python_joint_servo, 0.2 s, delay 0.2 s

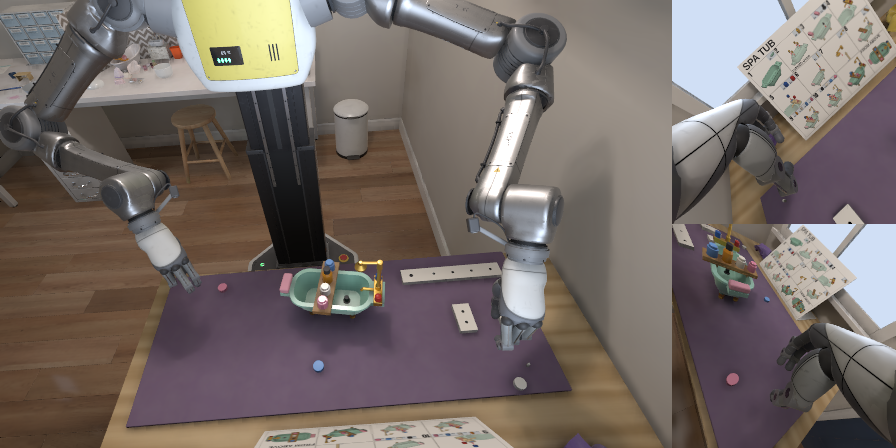R joints 13 56 -60 126 13 -51 42, 446 -193 122, 0 0 -100, 82 57 0, 39, tips 14 23 134, 26 78 135, 7 79 135, -11 44 71. L joints 37 70 -63 93 51 -28 36, 661 445 173, 2 -2 -100, -97 22 -3, 20, tips 15 -24 122, 17 -74 123, 7 -47 79, -11 -43 70. Torso joints 895. Base. Camera 947 163 780, -69 1 -72, 6 100 -5
right.servo_j([0.230, 0.978, -1.046, 2.202, 0.222, -0.884, 0.737])
right.gripper.move(0.039)
right.move_thumb(0.014, 0.023, 0.134)
right.move_index(0.026, 0.078, 0.135)
right.move_middle(0.007, 0.079, 0.135)
right.move_ring(-0.011, 0.044, 0.071)
left.servo_j([0.638, 1.224, -1.108, 1.622, 0.882, -0.497, 0.629])
left.gripper.move(0.020)
left.move_thumb(0.015, -0.024, 0.122)
left.move_index(0.017, -0.074, 0.123)
left.move_middle(0.007, -0.047, 0.079)
left.move_ring(-0.011, -0.043, 0.070)
torso.move(0.895)
base.move(0.000, 0.000, 0.000)

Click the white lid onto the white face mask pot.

right.move_ring(-0.011, 0.043, 0.070)
left.servo_j([0.605, 1.026, -1.047, 1.254, 0.772, -0.479, 0.737])
left.move_thumb(0.015, -0.025, 0.121)
left.move_index(0.017, -0.076, 0.124)
left.move_middle(0.007, -0.047, 0.080)
left.move_ring(-0.011, -0.043, 0.071)
